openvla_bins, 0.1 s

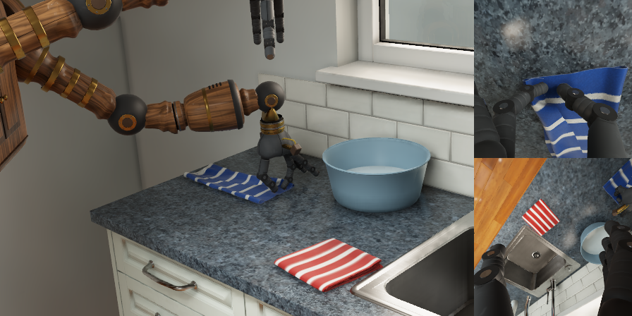R 62 -221 1412, 8 94 34, 3 -34 94, 126, tips 0 -75 145, 23 74 147, 0 74 147, -23 74 147. L 106 68 1864, 12 93 35, -85 28 -45, 11, tips 0 14 144, 23 -101 131, 0 -14 146, -23 -97 134. Camera 718, -8 -94 -34

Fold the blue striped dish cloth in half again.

128 128 128 128 128 128 255 128 128 128 128 128 128 128 128 128 128 128 128 128 128 128 128 128 128 51 128 128 128 128 128 128 128 127 128 128 129 129
